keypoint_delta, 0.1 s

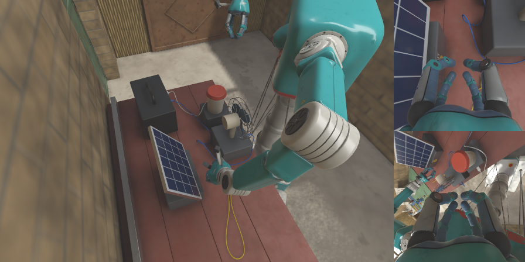R 146 461 813, -12 84 -53, 91 31 29, 13, tips 0 -14 123, 13 0 123, 0 13 123, -14 0 123. L 51 743 373, -27 75 60, 52 -41 75, 24, tips 0 19 123, 19 0 123, 0 -19 123, -18 0 123. Base. Camera 848, -1 80 60, 100 1 0

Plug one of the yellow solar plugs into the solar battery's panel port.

R500500500496499499504502502t500501500i500500500m500500500r500500499 L514509477537507500524510499t500500500i500500500m500499500r500500500 B500500500
